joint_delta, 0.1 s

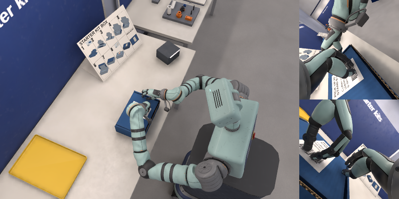R joints 51 36 -36 128 30 -105 88, 561 -100 894, 53 4 -85, 84 6 53, 14, tips 13 27 104, 18 53 105, 3 53 105. L joints 71 24 -28 94 109 -109 10, 518 -17 887, 0 -3 -100, -2 100 -3, 7, tips 12 -29 104, 17 -49 105, 4 -49 105. Torso joints 144. Base. Camera 234 584 2137, 21 -47 -86, -91 -41 0

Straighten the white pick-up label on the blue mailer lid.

R499501496497496505500514t500486502m500500500 L495499499502497502498504t502504501i500500500m500501500 B500500500
